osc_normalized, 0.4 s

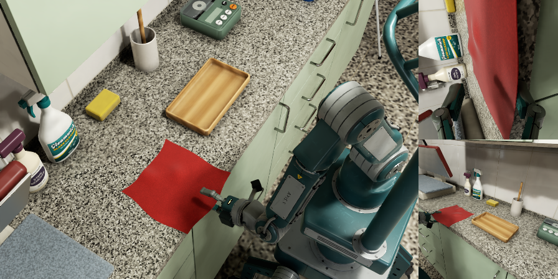R 355 298 922, 94 -4 -33, -33 2 -94, 50. Base. Camera 42 800 2045, 30 -49 -82, -86 -52 0

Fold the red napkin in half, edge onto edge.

[0.002, -0.003, 0.001, 0.003, -0.006, 0.001, 0.72, 0.000, 0.000, 0.000]
